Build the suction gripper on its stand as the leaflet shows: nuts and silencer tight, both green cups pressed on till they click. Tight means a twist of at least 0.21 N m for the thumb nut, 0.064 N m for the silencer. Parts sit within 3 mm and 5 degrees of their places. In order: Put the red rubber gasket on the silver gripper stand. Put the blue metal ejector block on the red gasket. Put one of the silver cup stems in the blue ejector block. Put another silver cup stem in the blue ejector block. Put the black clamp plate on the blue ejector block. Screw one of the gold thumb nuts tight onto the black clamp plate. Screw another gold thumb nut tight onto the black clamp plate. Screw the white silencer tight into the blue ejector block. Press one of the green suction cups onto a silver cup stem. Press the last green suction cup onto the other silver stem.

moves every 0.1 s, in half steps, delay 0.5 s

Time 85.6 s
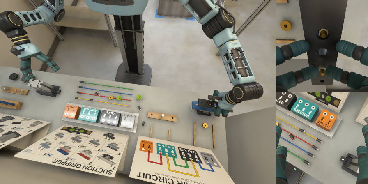C571 R378632323522574437406500467111t519434631i519566631m481566631r481434631e372628424 L597671286500600499518501598031t519524608i519477608m481488604r481513604e581606361

L495498509i500511494m500499501r500501501
L493498508
L493498508
hold
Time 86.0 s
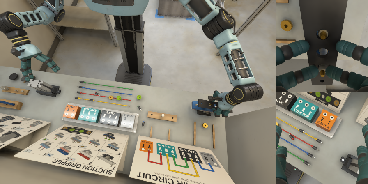C571 R379632323522574437406500467111t519434631i519566631m481566631r481434631e372628424 L597672286500600499518501598031t519524608i519477608m481488604r481513604e581606361

hold
hold
hold
hold
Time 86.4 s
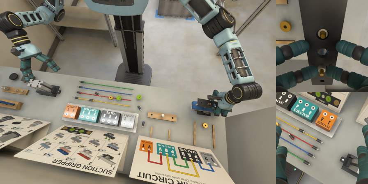C571 R379632323522574437406500467111t519434631i519566631m481566631r481434631e372628424 L596672287500600499518501598031t519524608i519477609m481487604r481513604e581606362

L498498504
hold
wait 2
L498502504
L498506504
